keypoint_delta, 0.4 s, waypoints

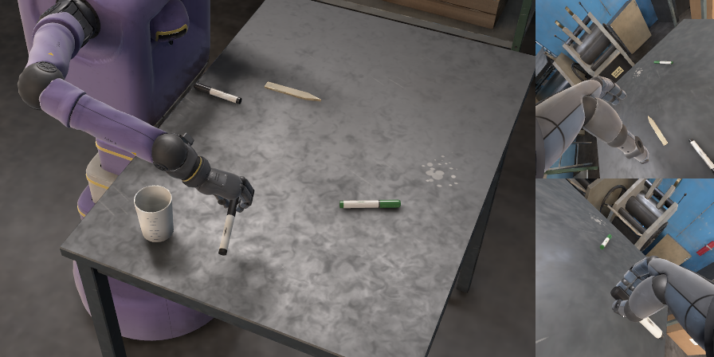R -83 1254 1165, 13 99 8, 98 -11 -18, 13, tips 17 24 105, 26 53 106, 7 53 106. L -46 998 1641, 0 100 0, -91 0 42, 83, tips 17 11 104, 26 -92 107, 7 -92 107. Camera 2354, -1 71 70, 100 1 0

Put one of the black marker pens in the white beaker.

R419440475574473558544472551t501513496i500492497m500496499 L500500500501500500501500500
